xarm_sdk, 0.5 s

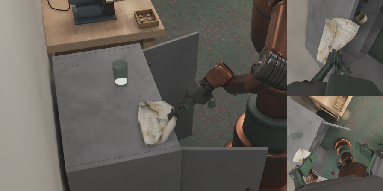R 501 94 1326, 0 0 -100, 0 -100 0, 138. L 289 583 927, 51 51 -70, -49 -50 -72, 0. Camera -309 1710 2177, 41 -62 -67, -85 -53 -3
right.set_servo_cartesian([501.4, 93.8, 1326.1, -180.0, 0.1, 0.0])
right.set_gripper_position(850)
left.set_servo_cartesian([289.1, 583.1, 926.8, -134.1, -0.2, -44.9])
left.set_gripper_position(1)

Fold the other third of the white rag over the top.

right.set_servo_cartesian([501.6, 94.0, 1326.0, -179.9, 0.1, 0.0])
left.set_servo_cartesian([299.8, 591.4, 938.1, -151.6, 0.1, -45.6])
